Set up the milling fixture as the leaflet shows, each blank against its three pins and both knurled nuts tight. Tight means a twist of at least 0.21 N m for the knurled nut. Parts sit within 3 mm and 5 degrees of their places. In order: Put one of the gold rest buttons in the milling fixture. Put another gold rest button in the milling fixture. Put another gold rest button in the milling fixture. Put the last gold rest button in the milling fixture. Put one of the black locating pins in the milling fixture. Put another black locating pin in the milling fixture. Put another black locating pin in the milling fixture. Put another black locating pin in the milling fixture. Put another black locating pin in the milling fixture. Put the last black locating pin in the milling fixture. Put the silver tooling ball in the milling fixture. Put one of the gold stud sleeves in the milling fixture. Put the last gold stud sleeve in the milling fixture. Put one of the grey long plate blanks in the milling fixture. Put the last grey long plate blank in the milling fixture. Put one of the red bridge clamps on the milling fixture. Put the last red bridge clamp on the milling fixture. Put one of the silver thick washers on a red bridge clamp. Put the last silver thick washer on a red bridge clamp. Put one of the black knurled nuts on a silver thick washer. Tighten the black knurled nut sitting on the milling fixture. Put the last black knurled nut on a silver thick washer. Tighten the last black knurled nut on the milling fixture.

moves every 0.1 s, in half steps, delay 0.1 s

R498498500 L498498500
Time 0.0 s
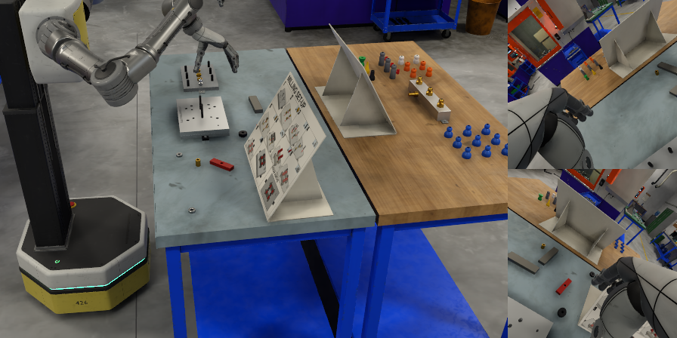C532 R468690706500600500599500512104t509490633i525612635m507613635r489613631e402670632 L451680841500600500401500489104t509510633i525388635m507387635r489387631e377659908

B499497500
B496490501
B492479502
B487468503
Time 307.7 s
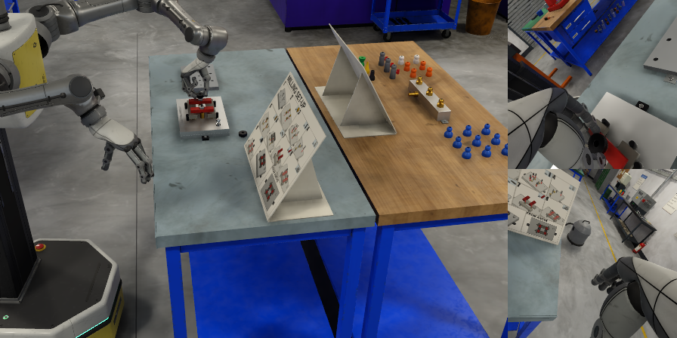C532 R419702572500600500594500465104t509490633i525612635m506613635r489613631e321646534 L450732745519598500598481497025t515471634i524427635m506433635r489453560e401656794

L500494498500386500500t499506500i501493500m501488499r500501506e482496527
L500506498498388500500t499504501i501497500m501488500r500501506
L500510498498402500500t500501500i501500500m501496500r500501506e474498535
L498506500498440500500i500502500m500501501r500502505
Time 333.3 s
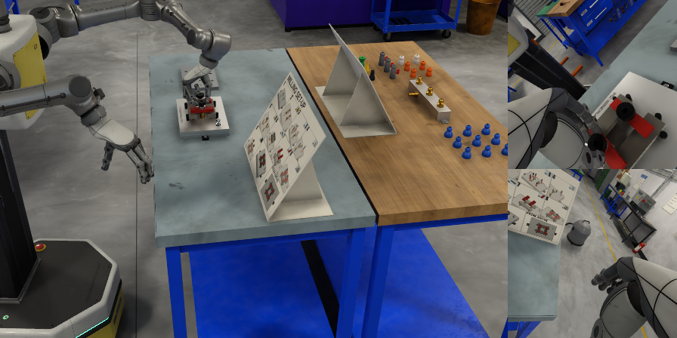C532 R419702572500600500593500464104t509490633i525612635m506613635r489613631e320647534 L453731728519598495597481484020t515469634i526432635m506434634r489453560e407662782

Lt501476492
Lt501476492
L495500503502498500500t500484496i499507498m500503499
L497500503502494500500t500496500i500502500m500501500
L497496503502476500500t500501500i500499500m500499500
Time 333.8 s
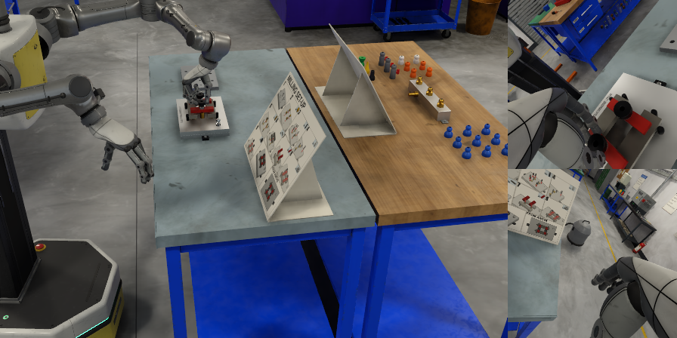C532 R419702572500600500593500464104t509490633i525612635m506613635r489613631e320647534 L453731728518598496597481483021t515470634i526432635m506434634r489453560e407662782

L496490501501434498500
L498486500501398498500t500500499i499499500m500499500e485490530
L500488500500382500500i500498500m500499500e479488540
L502494500500378500500t500503500i500496500m500496500e474484545
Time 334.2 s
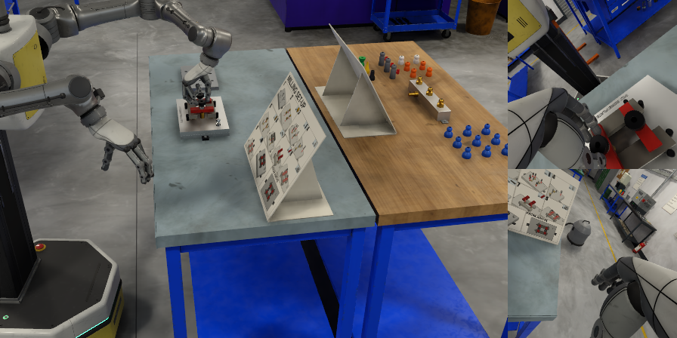C532 R419702572500600500593500464104t509490633i525612635m506613635r489613631e320647534 L452730728518598507592480533023t515471634i526431635m506433634r489453560e404660788

L502498501500376500500t499505500i500493500m500492500r500502504
L502498501498378500500m500492501r500501506e464480554
L502498501498378499500r500501506
L505496503500378498500m501497501r500501506e461464544
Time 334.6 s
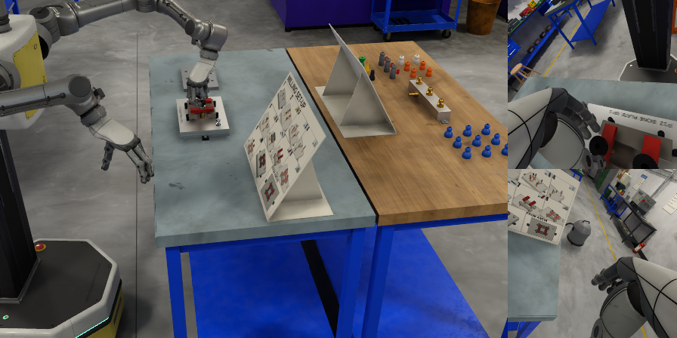C532 R419702572500600500593500464104t509490633i525612635m506613635r489613631e320647534 L453730728506598519533480592035t514476634i526424635m506425635r489455565e397655799

L503496505498384499500r500502505
L503498505497388497500
L501498504499392496500e477466516
L499498504500394498500t500499500
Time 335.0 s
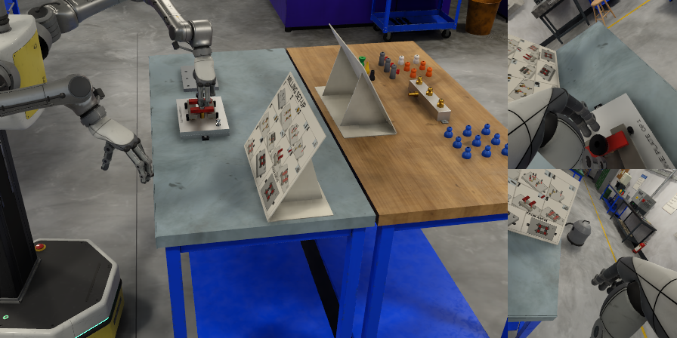C532 R419702572500600500593500464104t509490633i525612635m506613635r489613631e321647534 L453730728490598517453480586037t514476634i526423635m507423635r489457571e391647804

L499498504500390498500e495516512
L499500506500382498500
L502500508500378498500i500499500
L501498506501378498500
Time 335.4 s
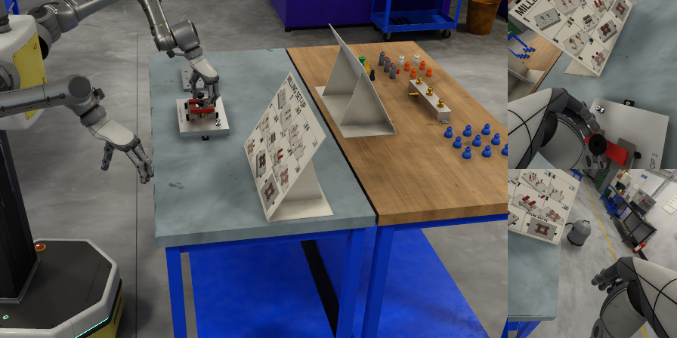C532 R419702572500600500593500464104t509490633i525612635m506613635r489613631e321647534 L453730729480598504405479525036t514476634i526423635m507423635r489457571e391650804

L499498504501380498500e537506456
L497498505503378497500
L496498507504378499500e542496436
L495498505504378499500
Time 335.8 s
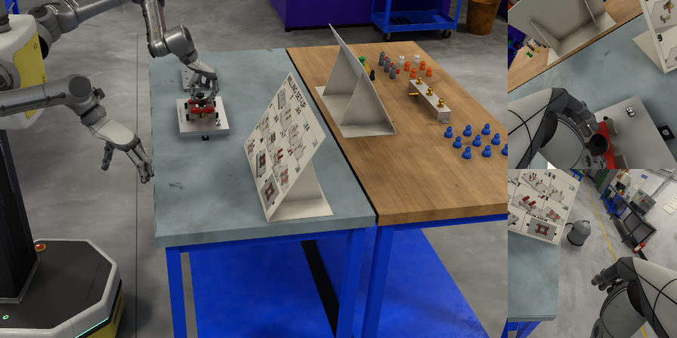C532 R419702572500600500593500464104t509490633i525612635m506613635r489613631e321647534 L453730729484598487420479443037t514476634i526423635m507423635r489457571e399651795

L495502505504380499500e537488431
L495508503502380501500
L495506503502414501500
L497504503504460501500
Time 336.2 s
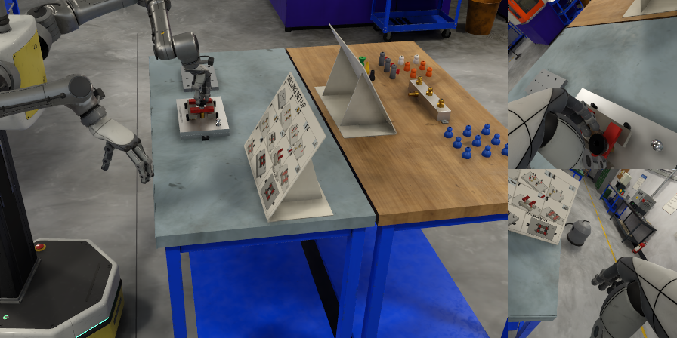C532 R419702572500600500593500464104t509490633i525612635m506613635r489613631e321647534 L453731729498598479490479403037t514476634i526422635m507423635r489457571e405650784

hold
hold
hold
hold
